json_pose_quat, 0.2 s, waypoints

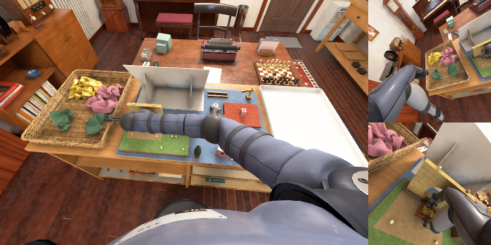R 567 99 71, 4 -1 -100, 94 -33 4, 25, tips 15 25 124, 23 64 126, 6 66 125, -10 42 56, -22 42 51. L 398 463 464, 0 0 -100, -100 0 0, 96, tips 15 12 123, 21 -106 124, 4 -106 125, -13 -107 122, -28 -104 102. Base. Head -11 56. Camera 120 -14 706, 55 -11 -83, -20 -98 0
{"right": {"position": [0.567, 0.099, 0.071], "rotation": [0.016, 0.814, 0.580, 0.013], "gripper": 0.025, "thumb": [0.015, 0.025, 0.124], "index": [0.023, 0.064, 0.126], "middle": [0.006, 0.066, 0.125], "ring": [-0.010, 0.042, 0.056], "little": [-0.022, 0.042, 0.051]}, "left": {"position": [0.398, 0.463, 0.464], "rotation": [0.001, 0.707, -0.707, 0.000], "gripper": 0.096, "thumb": [0.015, 0.012, 0.123], "index": [0.021, -0.106, 0.124], "middle": [0.004, -0.106, 0.125], "ring": [-0.013, -0.107, 0.122], "little": [-0.028, -0.104, 0.102]}, "base": [0.000, 0.000, 0.000], "head": [-0.200, 0.979]}

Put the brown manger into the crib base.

{"right": {"position": [0.567, 0.100, 0.069], "gripper": 0.010, "thumb": [0.017, 0.043, 0.120], "index": [0.022, 0.053, 0.123], "middle": [0.006, 0.058, 0.122], "ring": [-0.010, 0.043, 0.056]}}
